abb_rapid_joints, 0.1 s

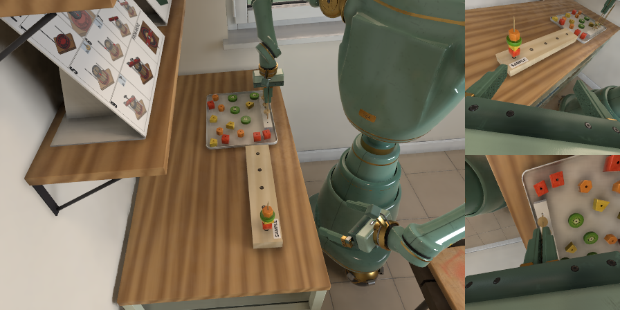R joints 11 92 -47 138 80 -73 23, 234 -367 913, 0 0 -100, 79 -62 0, 3. L joints 32 34 -27 78 128 -89 -55, 486 162 939, 5 -89 -45, -100 -5 0, 110. Torso joints 395. Camera 986 400 1719, -41 -56 -72, -77 64 -6
T_ROB_R: MoveAbsJ [10.8,92.4,-46.7,137.6,79.9,-73.1,22.7], vmax, fine, tool0;
T_ROB_R: g_MoveTo 3.1;
T_ROB_L: MoveAbsJ [31.6,33.8,-27.5,78.2,128.1,-88.6,-54.5], vmax, fine, tool0;
T_ROB_L: g_MoveTo 110.0;
Set_torso [395.0];

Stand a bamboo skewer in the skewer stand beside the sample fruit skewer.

T_ROB_R: MoveAbsJ [13.4,92.2,-43.2,139.0,86.8,-78.6,23.8], vmax, fine, tool0;
T_ROB_R: g_MoveTo 0.0;
T_ROB_L: MoveAbsJ [31.7,33.8,-27.5,78.1,128.1,-88.6,-54.5], vmax, fine, tool0;
